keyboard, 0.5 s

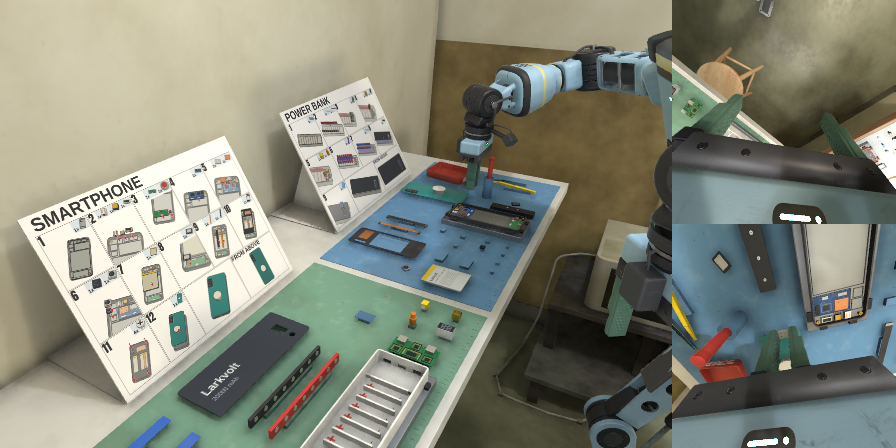R 340 534 1241, 0 100 0, -52 0 -85, 15. L 317 377 416, 0 100 0, 8 0 -100, 110. Base. Camera 1418, 0 46 89, 100 0 0

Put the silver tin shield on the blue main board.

R> a22 f11 s58 x3
